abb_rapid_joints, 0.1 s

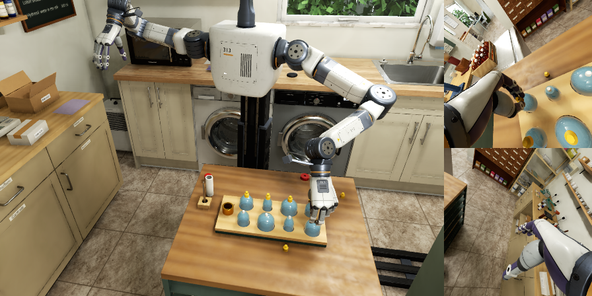R joints 73 101 -37 124 -83 85 -153, 378 -420 433, 0 0 -100, 100 0 0, 96, tips 15 -12 123, 21 106 124, 4 106 125, -13 107 122, -28 104 102. L joints 33 69 -49 104 36 -61 65, 538 428 83, 0 0 -100, -91 -40 0, 7, tips 15 -34 124, 24 -54 125, 6 -58 125, -10 -43 56, -22 -42 51. Torso joints 840. Base. Camera 1286 469 818, -75 -36 -55, -42 91 -2
T_ROB_R: MoveAbsJ [72.9,100.9,-36.6,123.6,-82.7,85.0,-153.2], vmax, fine, tool0;
T_ROB_R: g_MoveTo 96.0;
T_ROB_R: Set_thumb [15.0,-12.0,123.1];
T_ROB_R: Set_index [21.1,105.7,124.2];
T_ROB_R: Set_middle [4.0,106.2,125.3];
T_ROB_R: Set_ring [-12.5,106.7,121.6];
T_ROB_R: Set_little [-28.1,104.4,102.2];
T_ROB_L: MoveAbsJ [33.1,69.4,-49.3,104.1,36.0,-61.3,64.6], vmax, fine, tool0;
T_ROB_L: g_MoveTo 6.5;
T_ROB_L: Set_thumb [15.3,-34.5,123.9];
T_ROB_L: Set_index [23.8,-54.1,125.0];
T_ROB_L: Set_middle [6.2,-57.8,124.9];
T_ROB_L: Set_ring [-10.2,-43.3,56.0];
T_ROB_L: Set_little [-21.8,-41.5,50.9];
Set_torso [840.4];
Set_base [0.0,0.0,0.0];

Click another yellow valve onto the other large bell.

T_ROB_R: Set_thumb [14.9,-11.9,123.1];
T_ROB_L: MoveAbsJ [33.1,69.4,-49.3,104.1,36.0,-61.4,64.6], vmax, fine, tool0;
T_ROB_L: g_MoveTo 4.6;
T_ROB_L: Set_thumb [15.2,-33.4,123.9];
T_ROB_L: Set_index [24.0,-55.1,125.0];
T_ROB_L: Set_middle [6.2,-58.8,124.9];
T_ROB_L: Set_ring [-10.2,-43.7,55.3];
T_ROB_L: Set_little [-21.0,-40.6,51.7];
Set_base [-0.1,0.1,0.0];
